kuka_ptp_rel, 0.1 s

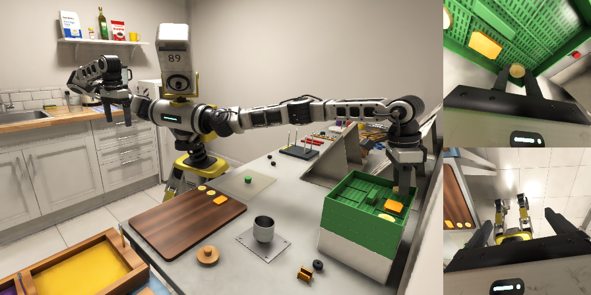R joints 122 37 -78 118 -51 104 -92, 281 -111 262, 0 0 -100, 0 -100 0, 110. L joints 46 110 -49 39 -87 91 -142, 90 811 171, -4 18 -98, -97 -23 0, 32. Torso joints 351. Base. Camera 809 716 486, -78 -51 -35, -55 83 0

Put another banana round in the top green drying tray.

L: PTP_REL {A1 0.74, A2 0.05, A3 -1.13, A4 0.47, A5 0.23, A6 -0.41, A7 0.25}
L: GRIP(27.0)
